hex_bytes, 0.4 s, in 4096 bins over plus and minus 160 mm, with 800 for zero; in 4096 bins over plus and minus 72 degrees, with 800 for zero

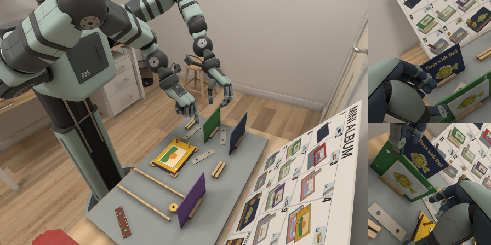R -23 431 562, 0 100 0, 75 0 -66, 47, tips 13 0 103, 13 82 106, 5 36 63, -9 34 55. L 80 410 599, -21 90 -37, -83 4 56, 30, tips 12 -18 104, 17 -61 105, 3 -60 105, -11 -61 102. Base. Camera 534, -5 63 77, 100 8 0

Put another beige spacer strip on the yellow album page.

814801A1980680B7F2B6C8048A87AD80174C779800800800800800800800800800800800800A0B800800800800800800800800800800800800800800800
